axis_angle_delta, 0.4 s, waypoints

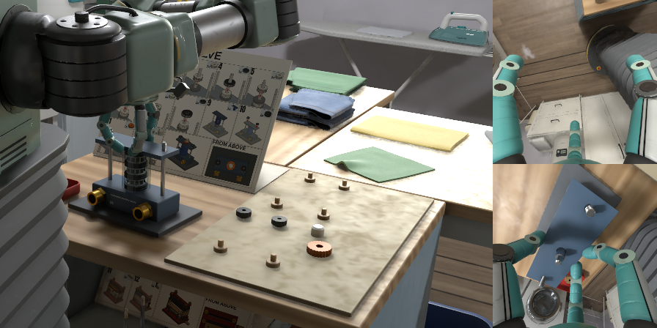R 497 -135 999, 5 1 -100, -93 36 -4, 45, tips 0 -52 147, 13 13 143, -17 13 143. L 360 276 1176, 0 0 -100, 0 -100 0, 142, tips 0 82 147, 71 -41 147, -71 -41 147. Base. Camera -762 -519 1429, 94 12 -33, 15 -99 7

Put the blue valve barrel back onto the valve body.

right position: 0.1 0.0 0.0; gripper: 10.5; thumb: 0.0 -1.2 0.0; index: 3.9 1.7 0.3; middle: -3.2 1.6 0.3
left position: 0.0 0.0 0.0
base: 0.0 0.0 0.0
